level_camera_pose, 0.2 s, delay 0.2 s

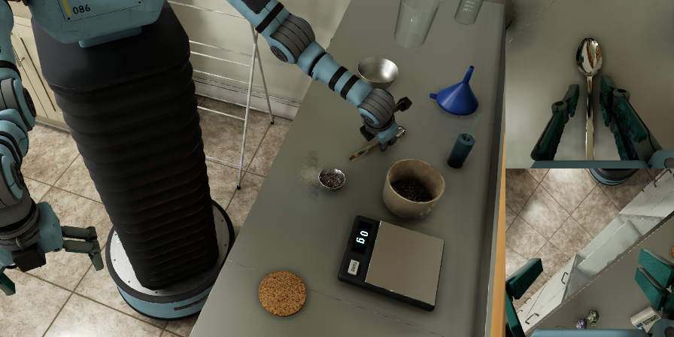R -318 657 331, 0 100 0, 92 0 40, 120. L 328 885 829, 30 86 41, 53 21 -82, 30. Camera 915, -1 77 64, 100 1 0
R420664333500600500592500540120 L582721457530586541553521418030

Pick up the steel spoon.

R421664333 L582722458529587540553521418000
